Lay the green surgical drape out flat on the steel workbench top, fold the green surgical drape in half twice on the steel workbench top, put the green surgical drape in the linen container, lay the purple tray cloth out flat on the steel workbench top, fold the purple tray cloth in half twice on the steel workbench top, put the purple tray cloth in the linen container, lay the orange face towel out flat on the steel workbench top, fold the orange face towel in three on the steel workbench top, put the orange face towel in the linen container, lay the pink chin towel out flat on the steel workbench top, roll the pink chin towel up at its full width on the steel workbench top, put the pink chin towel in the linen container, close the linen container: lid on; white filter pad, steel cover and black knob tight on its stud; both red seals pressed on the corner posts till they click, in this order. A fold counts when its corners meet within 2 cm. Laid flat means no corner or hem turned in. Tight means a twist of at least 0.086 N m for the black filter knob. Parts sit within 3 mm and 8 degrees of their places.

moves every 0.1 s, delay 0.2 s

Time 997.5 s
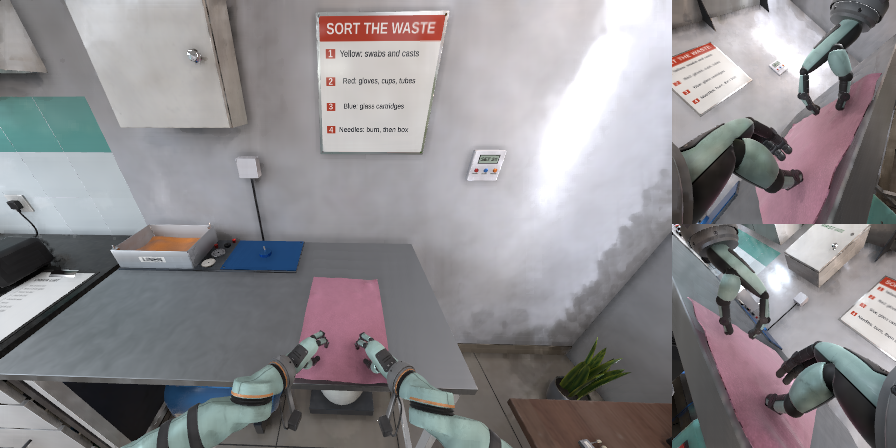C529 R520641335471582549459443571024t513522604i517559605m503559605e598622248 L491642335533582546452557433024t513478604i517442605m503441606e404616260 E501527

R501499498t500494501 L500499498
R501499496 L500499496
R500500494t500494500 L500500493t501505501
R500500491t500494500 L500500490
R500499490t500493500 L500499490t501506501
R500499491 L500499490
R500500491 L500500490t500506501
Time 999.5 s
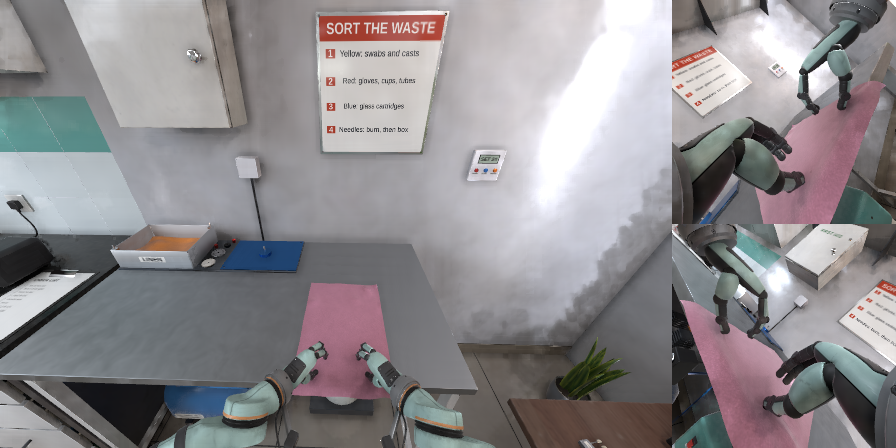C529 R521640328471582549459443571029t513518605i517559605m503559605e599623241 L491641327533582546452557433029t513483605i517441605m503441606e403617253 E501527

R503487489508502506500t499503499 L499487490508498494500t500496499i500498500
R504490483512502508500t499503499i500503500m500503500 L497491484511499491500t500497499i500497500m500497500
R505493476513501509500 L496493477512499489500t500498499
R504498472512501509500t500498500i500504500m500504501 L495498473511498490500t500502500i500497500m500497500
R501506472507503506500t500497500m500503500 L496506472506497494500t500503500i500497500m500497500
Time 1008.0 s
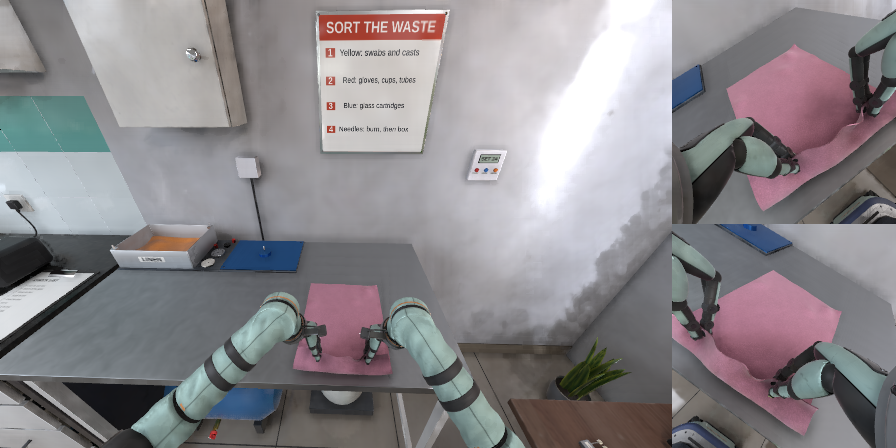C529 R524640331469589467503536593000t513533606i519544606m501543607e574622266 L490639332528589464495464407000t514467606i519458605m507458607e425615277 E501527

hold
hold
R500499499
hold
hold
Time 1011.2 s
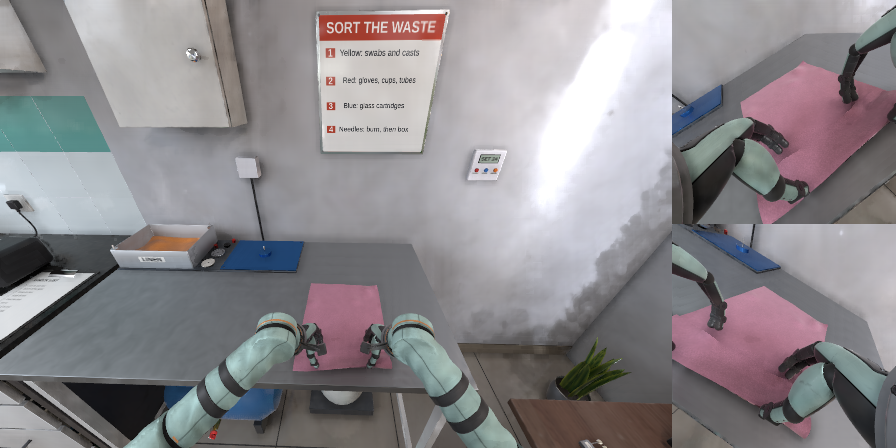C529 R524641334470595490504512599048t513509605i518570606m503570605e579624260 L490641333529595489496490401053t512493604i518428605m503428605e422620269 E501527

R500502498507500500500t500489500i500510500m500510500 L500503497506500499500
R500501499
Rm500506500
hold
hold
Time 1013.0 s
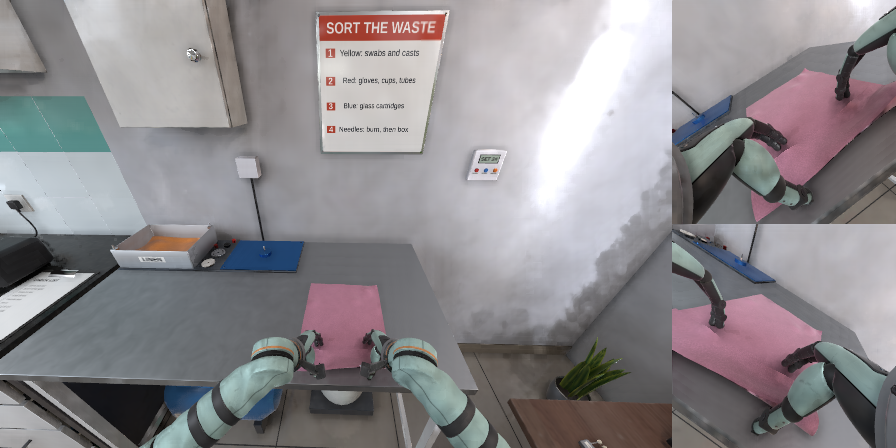C529 R524644334471596504504497600073t512496605i518582606m503582605e582626254 L490644332530595502496503400063t512499604i518423605m503423605e420622263 E501527

hold
hold
L501498500
hold
L500499499
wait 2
Ri500501500 Lt500499500i500501500m500501500
Rt500501500i499500500 Lm500502500
R500498498500501500500t500506501i499496501m500498500 L499498499t500496500i500503500m500503500
Rt500504500i500496500m500495500 L499498498501500500500m500501500
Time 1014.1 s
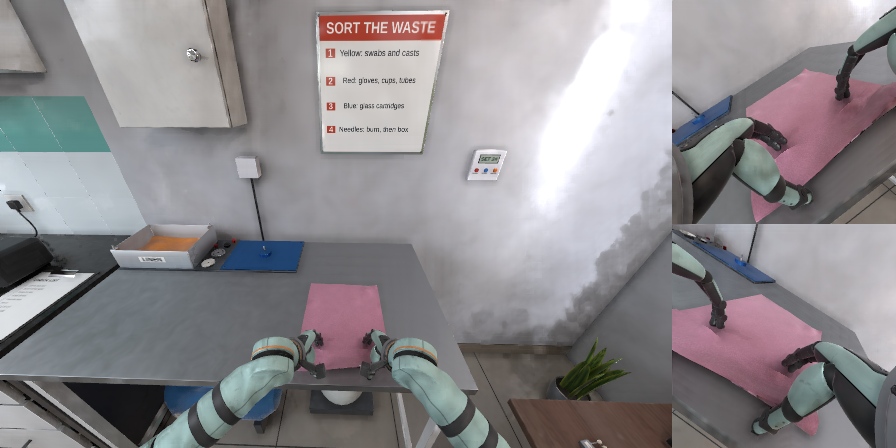C529 R524644334471596504504497600074t512496605i518582606m503582605e582626254 L490644332530595502496503400063t512498604i518423605m504423605e420622263 E501527

R500498497t500506500i500494500m500493500 L499498497t501491500i500506500m500502500
R500498496t500507499i500493499m500495500 L499499497t500495500m500505500
R500499495t500504499i500492499m500495499 Lt500495500i500505500
R500499495i500498500m500495500 L500498498m500505500
Rt500503500i500497500m500495500 L500498498501500500500t500495500i500503500m500501500
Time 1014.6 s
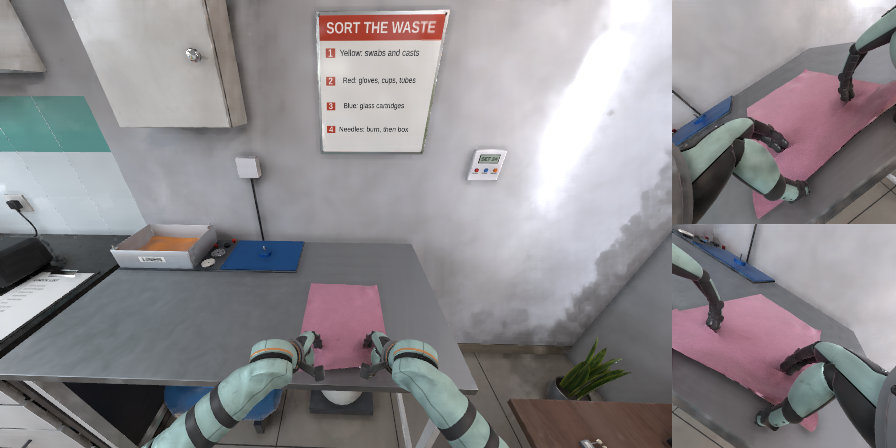C529 R524644333471596504505497600058t513504605i518574606m503576605e582626253 L489644332530595503496504400050t513491604i518429605m504427605e419622262 E501527

R500499498t500504500i500498500m500499500 Lt501489500i500507500m500502500
Rt500510500i500493500m500498500 Lt501484498i500510499m500504499
Rt500502500i500499500 Lt501489498i500508499
Lt500495499m500505499
Rt500497500 Lm500503500
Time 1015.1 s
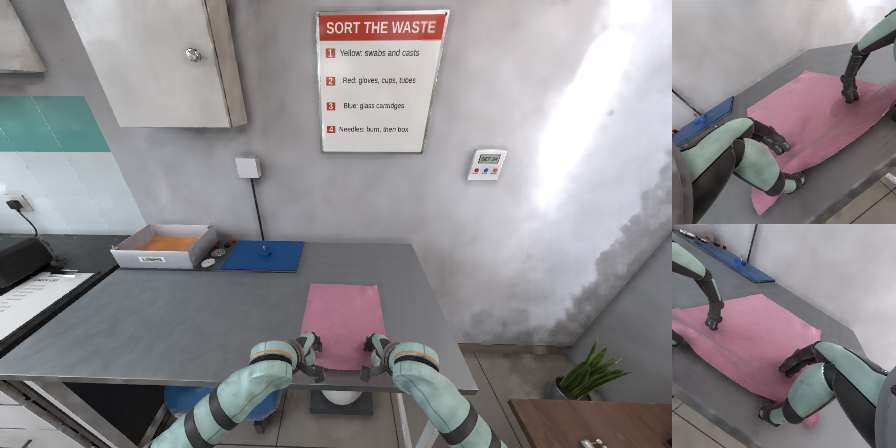C529 R524644332471596504505497600046t513511604i518568606m503571605e582627252 L489644331530595503496505400031t514479604i517438605m504432605e419622262 E501527

Lt499503501
Ri500501500 Li500500501
hold
Lm500501501
Lt500501501i500499500
R500498498 L500499498
R500498497 L500499497
R500499496 L500498497m500501500
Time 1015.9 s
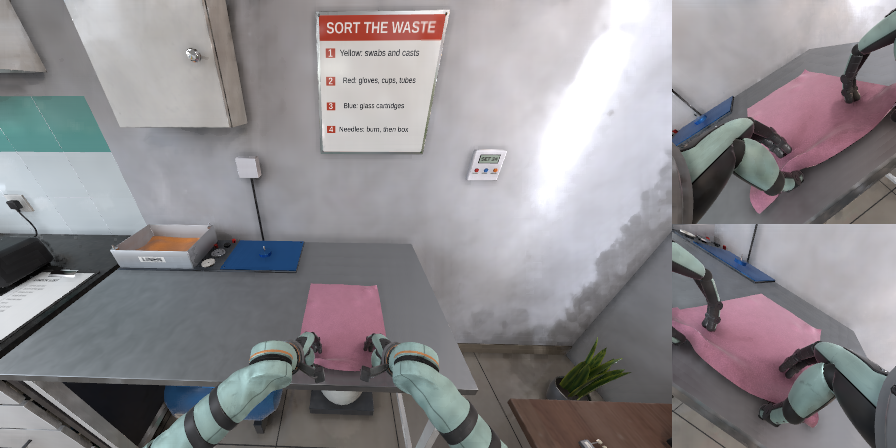C529 R524644332471596504505497600048t513509604i518570605m503570605e582627252 L489644331530595503496505400028t513479604i517440605m504436605e419622262 E501527

R500499496 L500498497i500501500
R500498495 L501499497
R499498495 L500499496
R499499495 L500498496
R500499495 L500498497
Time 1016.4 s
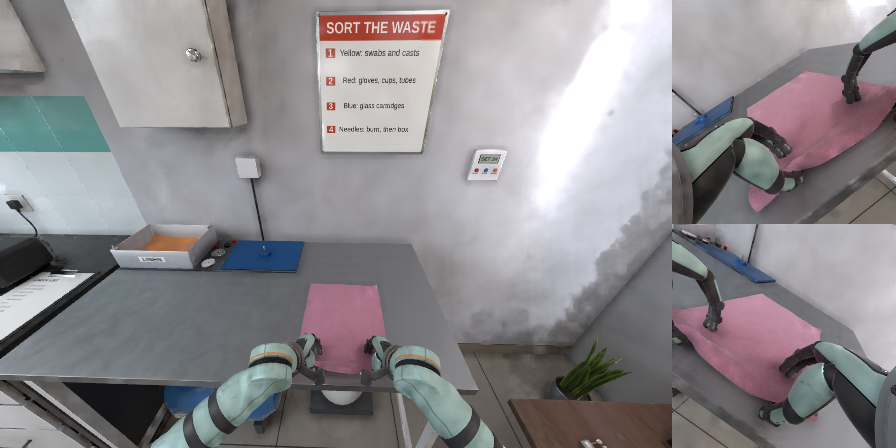C529 R524644330471596504505497600048t513509604i518570605m503570605e582627251 L489644330530595504496505400028t513480605i517440605m504437605e419622261 E501527

R500499495 L500499497
R500499496 L500499496
R500498497
R500498497 L500498498
R500499498
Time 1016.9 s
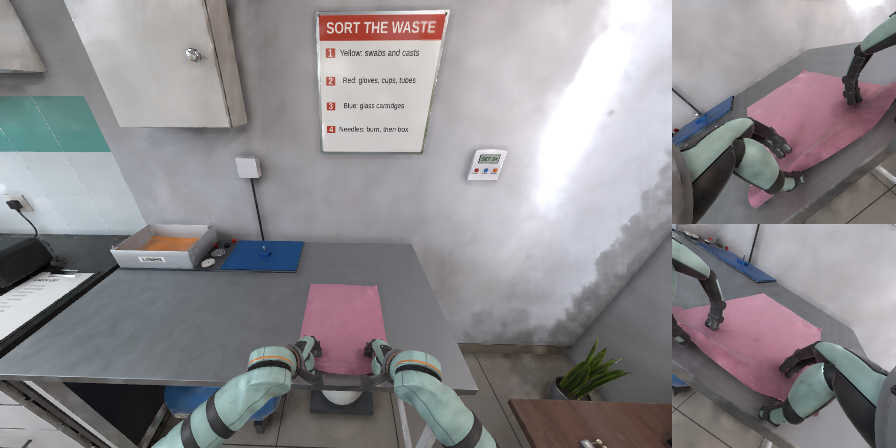C529 R524644328471596504505497600048t513509604i518570605m503570605e582627249 L489644329530595503496505400028t513480605i517441605m504437605e419623260 E501527

Lt500502500i500499500m500502500
Lt500508500i500493500m500496500
Lt500510500i500491500m500494500
hold
hold
hold
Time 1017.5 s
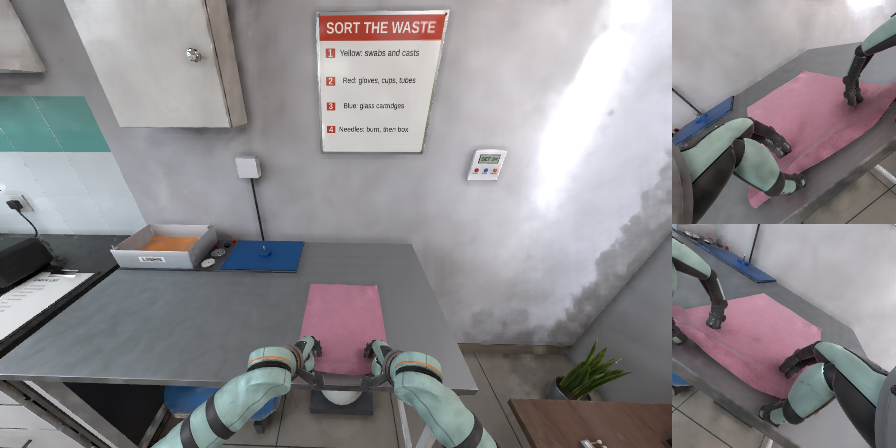C529 R524644328471596504505497600048t513509604i518570605m503570605e582628249 L489644328530595503496505400037t513485605i517435605m504435605e419623260 E501527

hold
R500497499
R500496500
R499496502
R499496504
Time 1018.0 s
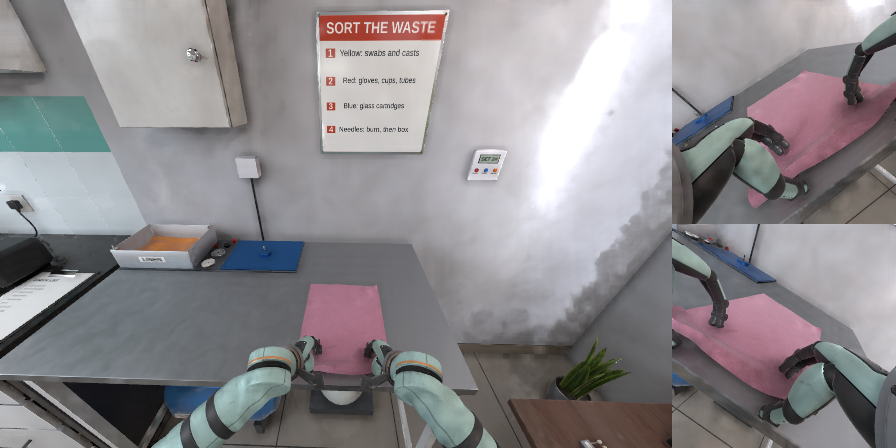C529 R524643328471596504505497600048t513509604i518570605m503570605e582627249 L489644328530595503496505400045t513490605i517432605m504432605e419623260 E501527

R500497506
R501498508
R501499507
R501499505
R500500502
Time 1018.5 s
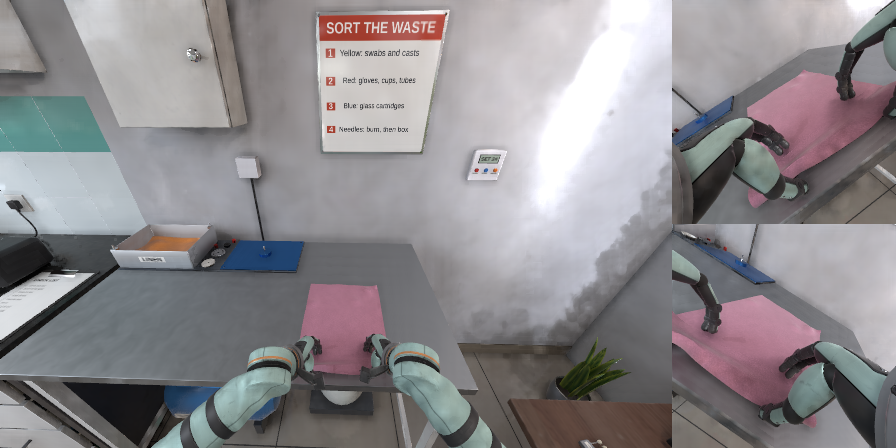C529 R524643331471596504505497600048t513509604i518570605m503570605e581627252 L489644328530595503496505400045t513490605i517432605m504432605e419623260 E501527

R500502500
R500503499
hold
R500500499
hold
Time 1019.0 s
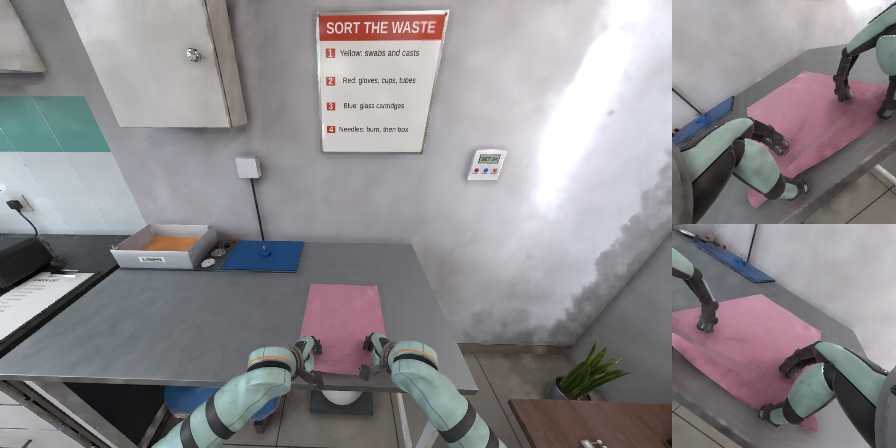C529 R524644332471596504505497600048t513509604i518570605m503570605e581627253 L489644328530595503496505400045t513490605i517432605m504432605e419623260 E501527

hold
hold
hold
R500498498
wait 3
R500499499
R500500499
R500500499499500500500
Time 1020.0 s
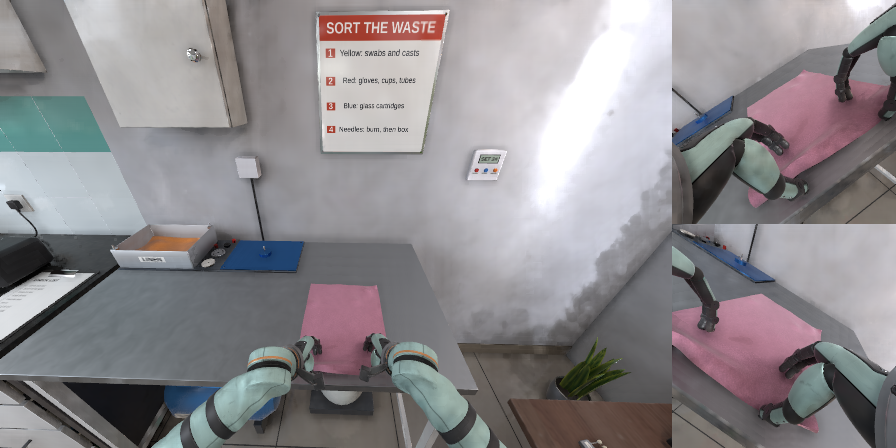C529 R524644332471596504505497600048t513509604i518570605m503570605e581627252 L489644328530595503496505400045t513490605i517432605m504432605e419623260 E501527

hold
R500500497
R499500496
R500500495
R500500495
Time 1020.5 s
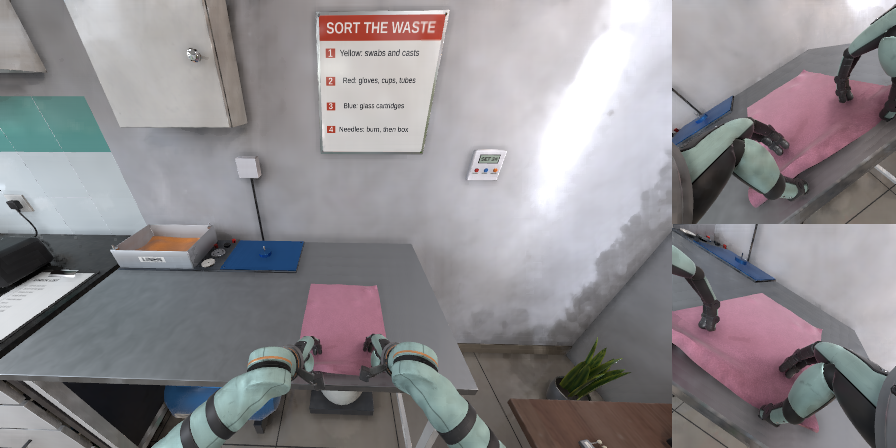C529 R524644332471596504505498600049t513509604i518570605m504571605e581627252 L489644328530595503496505400045t513490605i517432605m504432605e419623260 E501527

R500500495
R499500496
R500500496
R500499496
R500499496m499499501
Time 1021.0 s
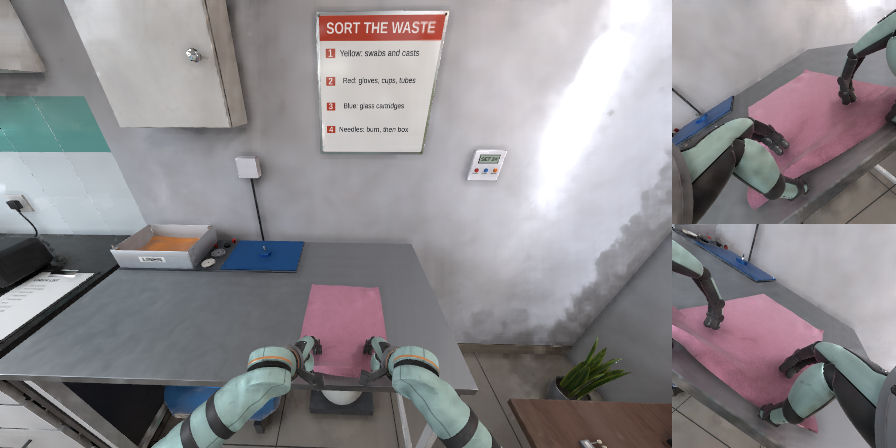C529 R524644330471596504505498600049t513509604i518570605m504571605e581627251 L489644329530595503496505400045t513490605i517432605m504432605e419623260 E501527

R500500496
R500500496
R500500496m500498500
R500500496
hold
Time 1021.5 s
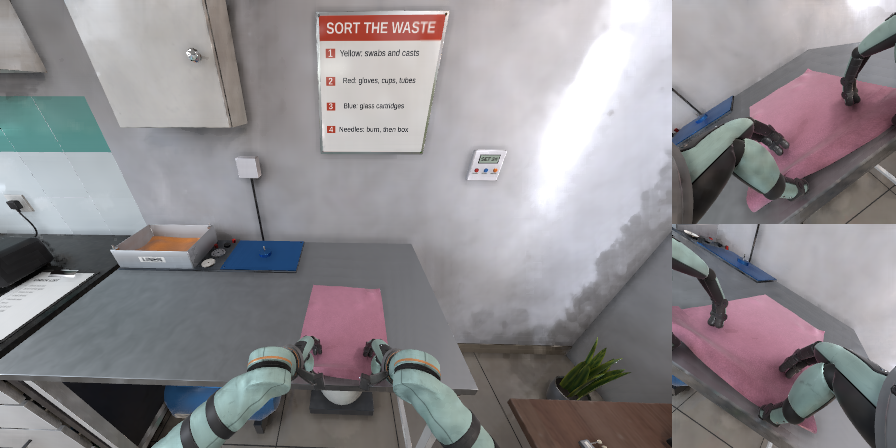C529 R524644328471596504505498600049t513509604i518570605m503571606e581628249 L489644329530595503496505400045t513490605i517432605m504432605e419623260 E501527

Rm500498500
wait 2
R500499498503500500500 L500498499503501500500
R500497498506501500500t500499500i500501500m499500501 L500497498506501500500
R499495497509502500500 L499496497509502499500
R498495495512503499500t500501500m500499500 L498496496512503499500t500498500
